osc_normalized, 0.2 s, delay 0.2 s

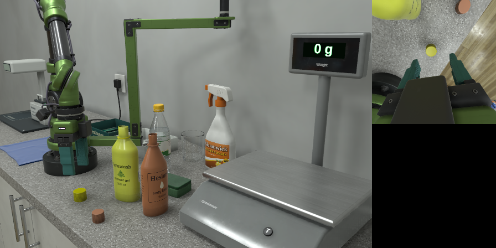R 238 106 99, 6 3 -100, 99 -13 6, 66. Camera 1061 417 429, -96 -3 -26, -3 100 -2

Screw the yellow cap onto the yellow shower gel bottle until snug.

[-0.005, 0.003, -0.010, -0.002, 0.009, 0.040, -0.40]
